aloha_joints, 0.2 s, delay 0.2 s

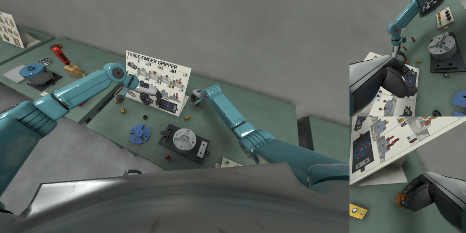R joints 31 13 -28 71 17 -55 12, 563 -175 47, 0 0 -100, 98 19 0, 14, tips 15 32 125, 24 59 125, 7 62 125. L joints 62 31 -70 83 87 -60 -40, 483 82 174, 0 -1 -100, -16 99 0, 30, tips 15 -24 124, 24 -69 125, 6 -70 125. Torso joints 459. Base. Camera 97 -5 651, 53 -4 -85, -8 -100 0
[1.082, 0.549, -1.220, 1.454, 1.521, -1.041, -0.690, 0.32, 0.015, -0.024, 0.124, 0.024, -0.069, 0.125, 0.006, -0.070, 0.125, 0.536, 0.235, -0.487, 1.236, 0.292, -0.960, 0.207, 0.14, 0.015, 0.032, 0.125, 0.024, 0.059, 0.125, 0.007, 0.062, 0.125, 0.459, 0.000, 0.000, 0.000]

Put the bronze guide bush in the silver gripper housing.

[1.082, 0.549, -1.220, 1.453, 1.522, -1.041, -0.690, 0.32, 0.015, -0.024, 0.124, 0.024, -0.070, 0.125, 0.006, -0.070, 0.125, 0.378, 0.339, -0.528, 1.610, 0.377, -1.101, 0.141, 0.00, 0.016, 0.041, 0.122, 0.023, 0.055, 0.124, 0.006, 0.059, 0.124, 0.459, 0.000, 0.000, 0.000]
